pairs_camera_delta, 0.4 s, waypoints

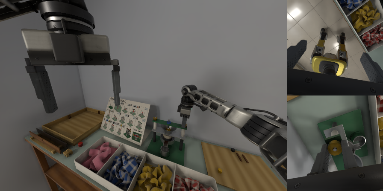R 243 173 575, -1 95 30, -49 26 -83, 25. L -118 14 199, 0 95 30, 96 -9 28, 110. Base. Camera 1388, 0 -95 -30

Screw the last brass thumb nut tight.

R: position x=+1 y=+0 z=+1 rotation rx=+0.0 ry=+15.3 rz=+4.8 grip=+15 | L: position x=+0 y=+0 z=+0 | base forward=+0 left=+0 turn_left=+0.0
